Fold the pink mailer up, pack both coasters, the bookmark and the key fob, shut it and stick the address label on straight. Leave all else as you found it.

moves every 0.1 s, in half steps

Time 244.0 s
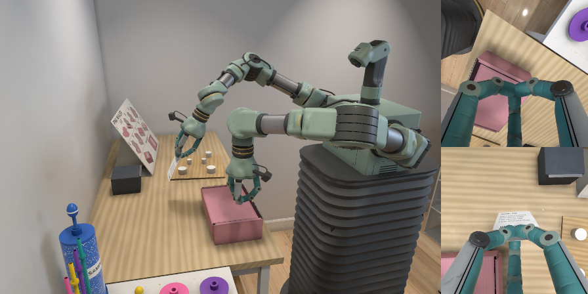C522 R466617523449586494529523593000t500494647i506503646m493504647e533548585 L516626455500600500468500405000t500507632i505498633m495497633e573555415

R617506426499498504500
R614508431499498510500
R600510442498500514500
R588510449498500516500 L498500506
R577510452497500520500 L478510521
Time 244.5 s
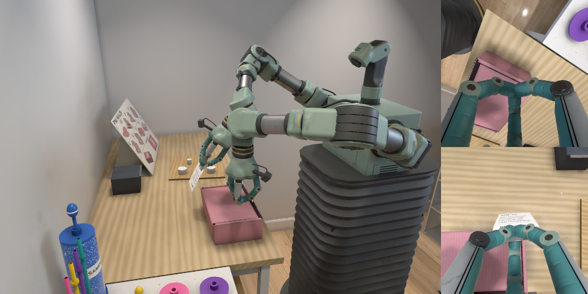C522 R488620509442581493525527593000t500494647i506503646m493504647e537540576 L515626455500600500468500405000t500507632i505498633m495497633e573555415

R575510452496500522500 L456522540
R575512454495500526500 L435532555
R575512454495500526500 L428536561
R572512455497500526500e521490406 L432534560
R565510459498500524500e522494409 L445530551
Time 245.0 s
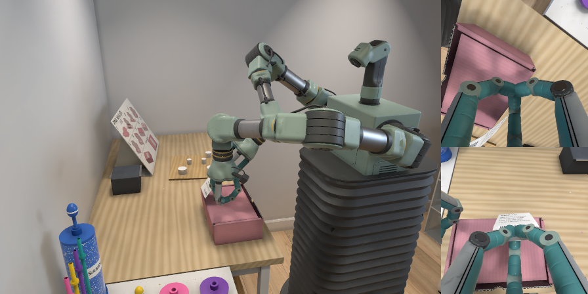C522 R504622498427568491519534592000t500494647i506503646m493504647e541537560 L501634467500600500468500405000t500507632i505498633m495497633e561561429

R544506475e517498438 L466518532
hold
R506498500499500502500
hold
hold
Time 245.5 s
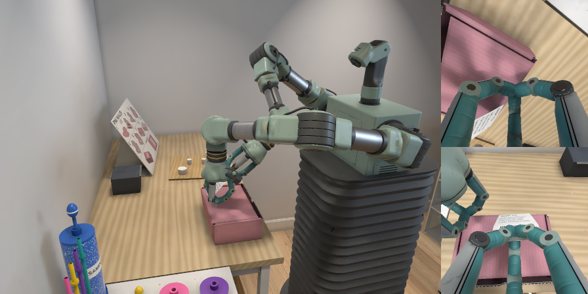C522 R507623496424564490518535592000t500494647i506503646m493504647e543536552 L498636470500600500468500405000t500507632i505498633m495497633e558564434

hold
hold
R501498502 L503496503
R499498504
hold
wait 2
